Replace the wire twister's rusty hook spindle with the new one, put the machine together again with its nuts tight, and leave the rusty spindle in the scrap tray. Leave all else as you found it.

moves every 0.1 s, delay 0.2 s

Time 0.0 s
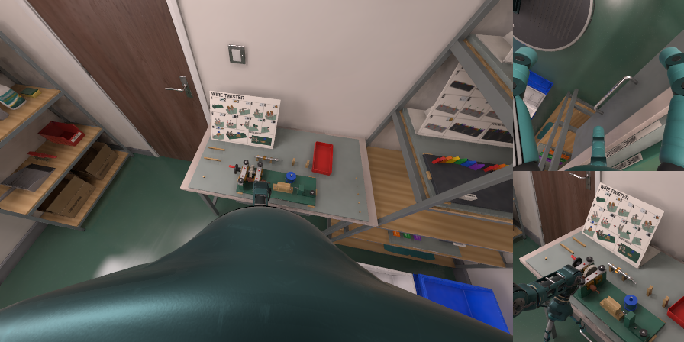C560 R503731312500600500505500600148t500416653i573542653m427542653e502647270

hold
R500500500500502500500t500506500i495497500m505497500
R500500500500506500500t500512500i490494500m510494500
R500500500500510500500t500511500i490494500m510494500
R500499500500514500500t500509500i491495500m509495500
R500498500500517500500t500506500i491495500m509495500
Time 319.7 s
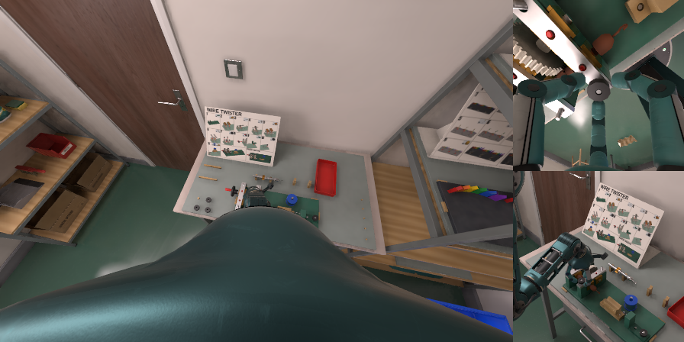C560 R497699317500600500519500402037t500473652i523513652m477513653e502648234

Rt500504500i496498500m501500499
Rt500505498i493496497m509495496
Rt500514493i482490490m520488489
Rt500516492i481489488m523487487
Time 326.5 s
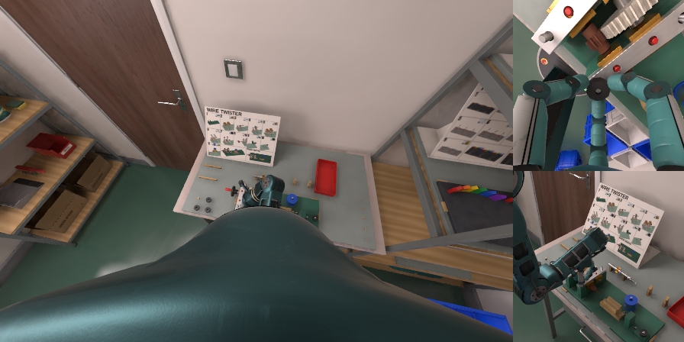C560 R497699317500600500599500515028t500477652i519511651m480512651e502649255

Rt500499501i501501501m499501501
R500499500500510500500t500499501i502501501
R500500500500530500500t500498501
R500500500500544500500
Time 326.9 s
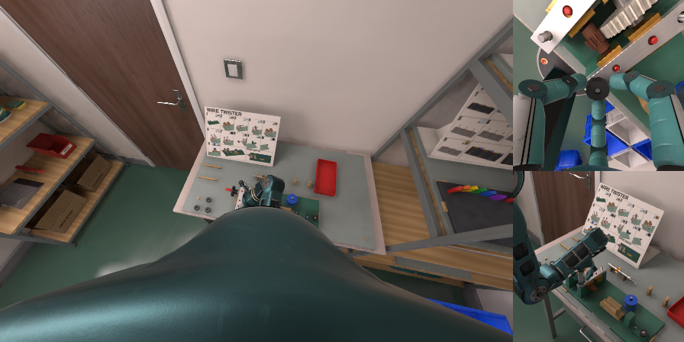C560 R497699317500600500599500513034t500475652i522512652m478513652e502649255

R500500499500548500500
R500500499501548500500
R500500499501548499500
R500500500500549499500
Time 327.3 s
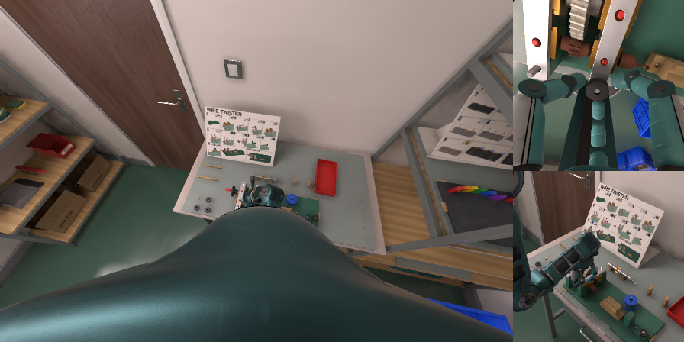C560 R497699317500600499588500452036t500473652i523513652m477513653e501649246

R500500501501548499500
R500499501501540500500
R499499500501525500500
R499500500501513500500
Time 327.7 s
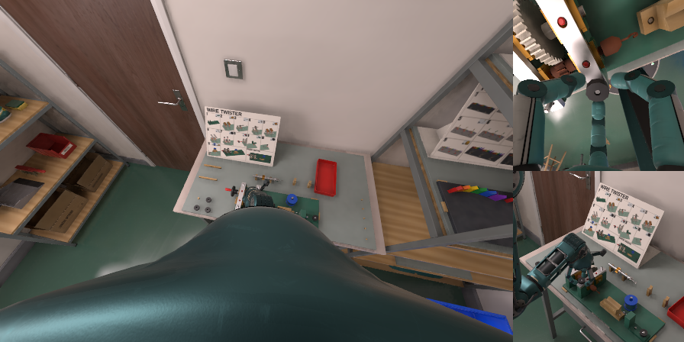C560 R497699317500600499535499406036t500473652i523513652m477513653e501648236

hold
R500500500
hold
Rt500505500i496498500m505497500
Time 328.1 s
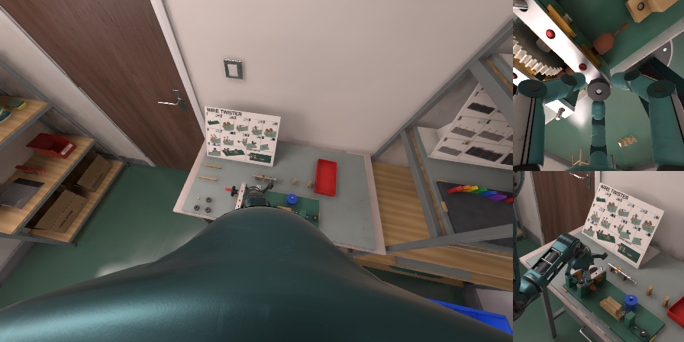C560 R497699317500600500519500402036t500473652i523513652m477513653e502648234

hold
Rt500505500i496498500
Rt500504500i496498500m500500499
Rt500507497i490494495m512493494
Rt500517491i479488487m524486486
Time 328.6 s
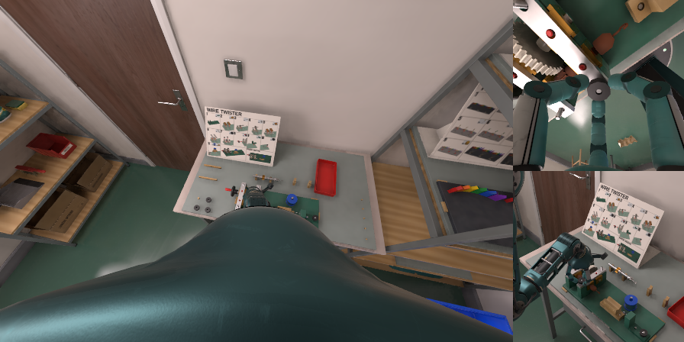C560 R497699317500600500519500402028t500478652i519511652m480512653e502648234

Rt500520488i474485482m529483481
Rt500520489i474485482
R501498500500496500500t500523487i470483478m532482477
R501497500500488500500t500526484i466480473m536479472
